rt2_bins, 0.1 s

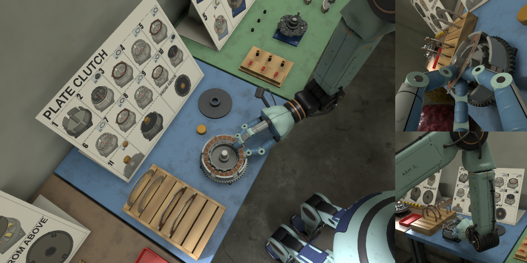R 368 114 78, 20 95 -26, -4 -26 -97, 6, tips 0 -13 147, 8 5 145, -10 6 146. Base. Camera 219 334 747, 34 -22 -91, -64 -77 -6

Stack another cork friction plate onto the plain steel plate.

0 128 127 128 128 128 128 244 128 128 128 128 128 128 128 128 128 128 128 128
